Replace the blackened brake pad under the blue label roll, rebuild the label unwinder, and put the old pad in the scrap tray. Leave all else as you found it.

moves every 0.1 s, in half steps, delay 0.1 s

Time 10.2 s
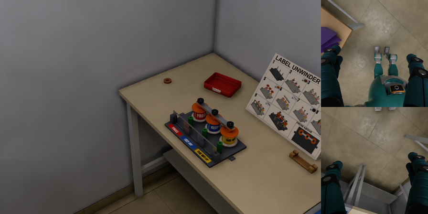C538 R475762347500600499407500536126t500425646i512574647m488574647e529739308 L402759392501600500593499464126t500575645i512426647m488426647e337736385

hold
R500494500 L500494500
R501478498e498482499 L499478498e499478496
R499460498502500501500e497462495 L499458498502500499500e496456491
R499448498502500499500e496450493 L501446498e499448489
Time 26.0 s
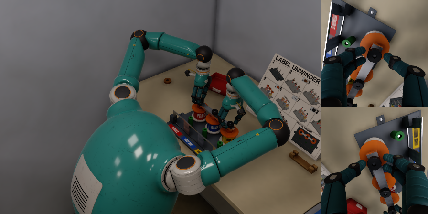C538 R561782577500600500402500478033t500474645i512525647m488524647e586730505 L535780618499600500564501577035t500527646i512475646m488475647e469723651

R500498500502616501500e497482495 L500500500498618499500
R500500500501616502500 L500502500498618499500e499506502
R500500500499616502500 L500500500500618500500
R500498500499616502500 L501498498500618500500
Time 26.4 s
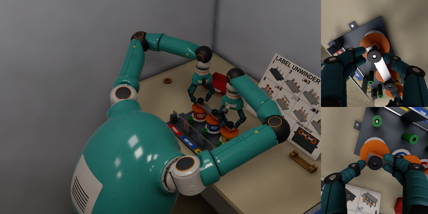C538 R561782576500600501420500560035t500474645i512526647m488525647e585726504 L535780618500600500600500500035t500527646i512475646m488475647e469725652

R498502499501616502500e494482500 L500502500498616501500
R500500500501618502500 L500500500498618501500e502504501
R500500500499616502500 L500500500500618500500
R500498500499616502500 L500498500501618498500
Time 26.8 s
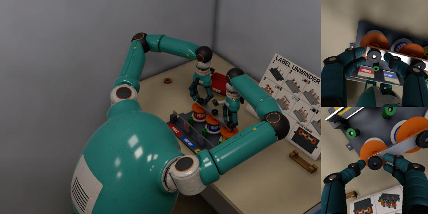C538 R561782576500600500495500600035t500473645i512526647m488526647e584722504 L535780618499600500564500423035t500527646i512475646m488475647e469727652

R500502500500616500500e492480500 L500502500498618499500
R499500502500616500500 L500500500498618501500
R498500499501616502500 L500500500499618502500e504506501
R500498500501616502500 L502498501500618500500
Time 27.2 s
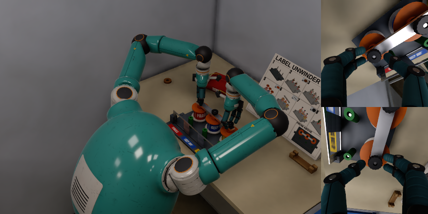C538 R561782576501600500573500569035t500473645i512526647m488526647e582718504 L535780618500600500481500402035t500527646i512475646m488475647e470730653

R500500500499616502500t500502500i500497500m500497500e487474501 L500500500500616500500t500497500i500502500m500503500
R499502502499616502500t500504500i500494500m500495500 L500502500498616501500t500495500i500505500m500505500
R498498501500616500500t500504500m500495500 L500500500498618501500t500495500m500505500e499506502
R498498499500616500500t500504500i500494500m500495500 L500500500498618499500t500495500i500505500m500505500
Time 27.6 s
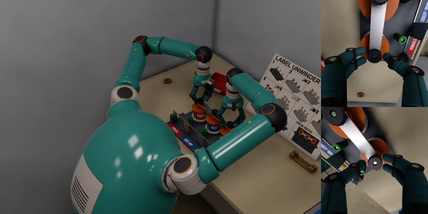C538 R561782577500600500599500489031t500475645i512523647m488523647e580713504 L535780618499600500413499451031t500524646i512476646m488477647e470732653

R498500499501610502500t500504500m500495500 L500500500500612500500t500499500i500502500m500501500
R500502500499538502500t500501500i500497499m500499500e496494501 L500502500500538500500t500492497i500505498m500505498
R502500501500444500500t500512496i500489496m500491497 L502500501500444500500t500481492i500512495m500513495
R500500500501394498500t500520491i500482493m500486494e511520499 L502498501502394501500t500472486i500519492m500520492e498486499
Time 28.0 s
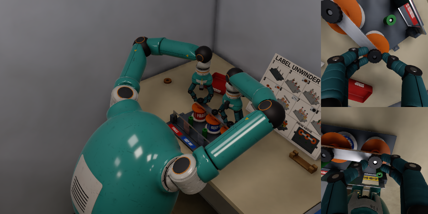C538 R561781576500600500573500432024t500479645i512520647m488519647e578710504 L535780618500600500401500514025t500523646i512481646m488481646e471733654

R500498500501382498500t500518493i500483494m500487495 L502498501502382499500t500470485i500520492m500522491
R502498501501382498500t500518492i500482493m500487495 L502498501502382499500t500469484i500520492m500523490
R501498502501382498500t500520491i500480492m500486494e510522501 L501498502501382498500e496488499
R501498502501380498500t500521490i500479492m500484494 L501498502501380498500t500471485
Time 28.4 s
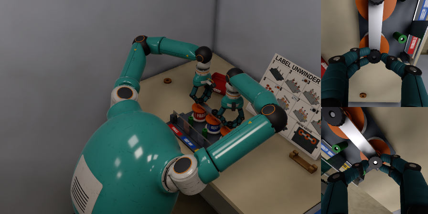C538 R561782576500600500600500508020t500481645i512520647m488517646e581715504 L535780618499600500422500437019t500519644i512484645m488482646e470731653

R499498502501380498500m500485494 L499498502500380500500i500519492
R499498502500382500500e508518502 L499498502500380500500t500472486m500522491e499488496
R499498504500380500500 L499498502502380501500
R497498503501380498500 L500498500502380499500
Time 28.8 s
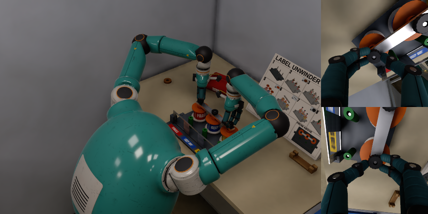C538 R562782576500600500557500582020t500481644i512519647m488516645e583720503 L535780618499600500501500400019t500519644i512484645m488482646e470729653

R495498503501380498500e505518504 L498498499502380499500t500473487i500518493e494488498
R496498501501382498500 L498498499500382500500
R496498501499382498500 L498498499500382500500t500474488m500522491
R494498500499380498500e503516505 L498498499500380500500t500475488i500518493m500521491e497488497
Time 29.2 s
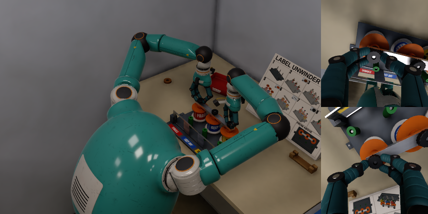C538 R562782576500600501472499596020t500481644i512519647m488516645e584724504 L535780618500600500578500438019t500519644i512484645m488482646e469727652

R494498498498380499500 L498498499502380499500
R494498498500380500500 L499498498502380499500i500517493
R495498496498380499500e501510502 L499498498500382500500
R495498495499380498500 L499498498500382500500
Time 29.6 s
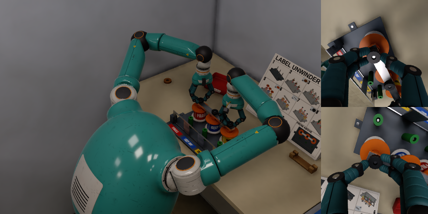C538 R562781577500600501408500539020t500481644i512519647m488516645e585728505 L535780619500600500598500522019t500519644i512483645m488482646e469725652

R495498495499380498500 L499498496502382499500
R497498495498380499500 L499498496502380499500t500476489m500520492
R498498493499382498500e504512501 L501498496500380500500e497488497
R500498494501380498500 L501498496500380500500
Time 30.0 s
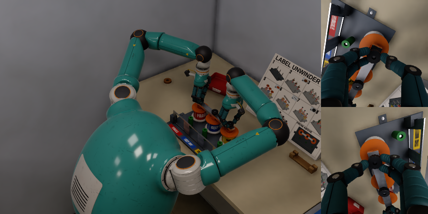C538 R561781577500600500412500453020t500480644i512519647m488516645e586732506 L535780619500600500545500589019t500519644i512483645m488482646e468723651

R502498494501380498500t500519492i500483493m500489496 L501496496502380499500t500479491i500515494m500517493
R502498494499382498500t500508497i500493497m500495498e502510499 L502498499502382499500t500491497i500506498m500507498
R504498495499384498500t500499500i500501500m500501500 L502498499502386501500t500501500i500499500m500499500e499486496
R504498495499420498500t500499500i500502500m500502500 L502498499500420500500t500502500i500498500m500498500
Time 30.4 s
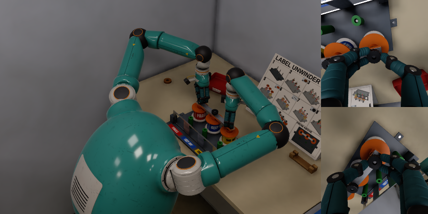C538 R561781577500600501481501402021t500479645i512519646m488515645e586734506 L535780618500600500459500591020t500520645i512483645m488482646e468721651

R503500497500468500500t500498500i500504500m500504500 Lt500502500i500497500m500497500
Rt500498499i500505500m500504500 L502500501500494500500t500502499i500496500m500496500
Lt500502499
R500500500500504500500 L500498500500504500500
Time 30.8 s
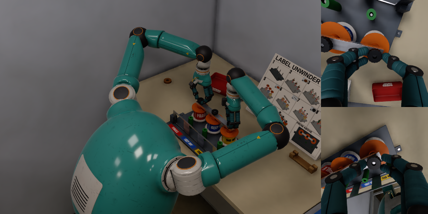C538 R561781576500600501517501401028t500475645i512522646m488519646e586735506 L535779618500600500430500571027t500524645i512480646m488479646e468719650

R500500500500540500500 L500498500500540500500
R500498500500586500500e498488499 L500500500500586500500i500498500m500499500
R500498500500612500500 L500502500500612500500t500501501i500497501m500498501
R500500500499618502500i500501500m500503500e499486496 L498500499500618500500m500498500
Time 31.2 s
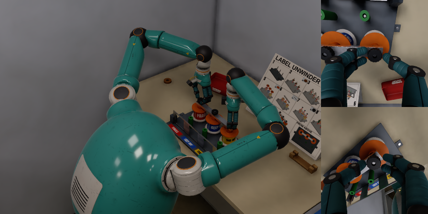C538 R561781576500600501486501401031t500475644i512524647m488521646e586734506 L535779618500600500455500589031t500525644i512478646m488477646e468720650

R500500500499618502500t500500501 L500500500498618501500t500501501e499504502
R500500500499620502500m500503501 L500500500498620501500i500499500m500499500
R499498502502620501500t500499501m500502501 L500498500500620500500i500499500
R500502500501618502500m500502501e499488498 L500502500500618500500
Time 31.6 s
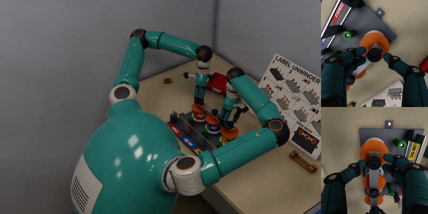C538 R561781576500600500414500449033t500475645i512525647m488523646e586731505 L535779618500600500541500591034t500526645i512475646m488475646e468722651

R500498500499618502500 L500500500500618500500e501508502
R500500500499620502500 L500500500500620500500
R499498502502620501500 L500498500498620499500
R501504498499618502500e497484497 L500502500498618501500e501510502
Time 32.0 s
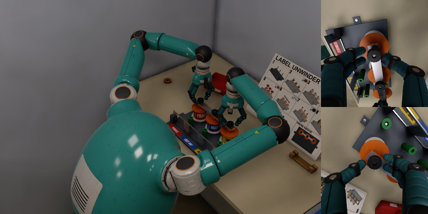C538 R561781577500600501406500534034t500474645i512525647m488525647e585727505 L535779618500600500597500526034t500526645i512475646m488475646e469724652

R500498500499616502500 L500500500499618502500
R500498500499618502500 L500500500500618500500
R498500499501618502500e495480496 L500500500498618499500e499506502
R500500500502618501500 L500500500498618499500
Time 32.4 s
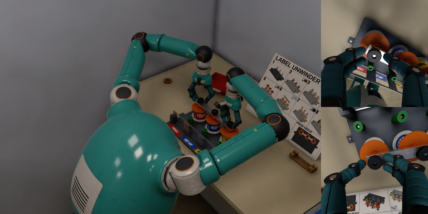C538 R561781576500600500467500594034t500474645i512525647m488525647e584724504 L535779618500600500581500441034t500526645i512475646m488475646e469727652

R500498500500618500500 L500498500500618500500
R500500500499620502500e492478498 L500502500500620500500
R500500500501618502500 L500500500500620500500
R500500500501620502500 L500500500499620502500e504508501
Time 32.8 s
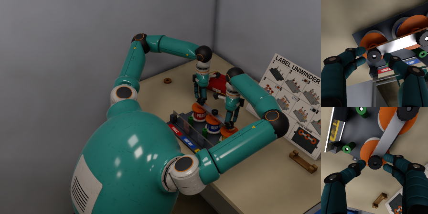C538 R561781576500600500552500585034t500474645i512525647m488525647e583720504 L535779618500600500506500400034t500526645i512475646m488475646e469729653

R498500499499620502500e490476499 L501500498498618501500
R499500502499618502500t500502500i500498500m500497500 L500500500498618501500t500498500i500502500m500502500
R499498502500618500500t500505500i500495500m500495500 L500500500498620499500t500495500i500505500m500505500
R498502499499618502500m500495500e487476501 L500502500500618500500t500495500
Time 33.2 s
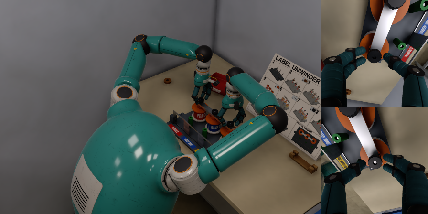C538 R561781577500600500599500513034t500474645i512525647m488525647e581715504 L535779618500600500426500433034t500526645i512475646m488475646e470730653

R498500499501618502500t500505500i500495500m500495500 L500500500500620500500t500495500i500505500m500505500e502506501
R500500500500612500500t500502500i500498500m500498500 L500498500500614500500t500499500i500501500m500502500
R500498500500540500500t500514495i500489496m500489496 L502498501500538500500t500492497i500505498m500505498
R500500500500446500500t500526488i500480492m500480492 L502502501500444500500t500480492i500513495m500513495
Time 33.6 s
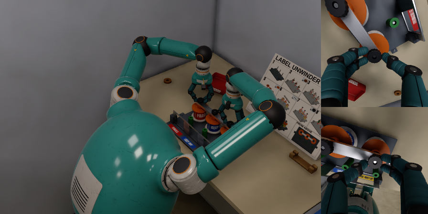C538 R561781576500600500574500433024t500479646i512520647m488519647e578710504 L535779618500600500401500514025t500523646i512480646m488480646e470732654

R502500499500394500500t500528485i500477490m500478490e511520499 L502500501500394500500t500470485i500521491m500521491e498488499
R502498501501382498500t500524488i500479492m500481492 L502498501500382500500t500469483i500521491m500522491
R502498501501380498500t500519491i500483494m500485494 L502498501502380499500t500469484m500522491
R502498501501380498500t500521491i500481494m500483494e511524499 L502498501502378499500e498486499
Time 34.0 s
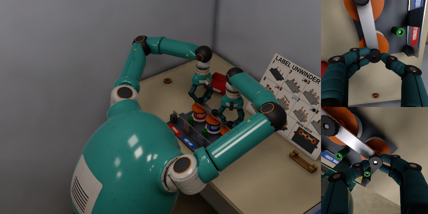C538 R561781576500600500599500486019t500482644i512519646m488517646e580713504 L535779618499600500410499456019t500519645i512483645m488483645e470731653

R501498502501382498500t500523489i500480492m500482493 L502498501501378498500t500471485
R501498502501382498500 L502498501501378498500
R499498502500382500500t500522490i500481493m500483493e508520502 L502498501500380500500e501488496
R499498502500380500500t500521491i500482493 L502498501500380500500
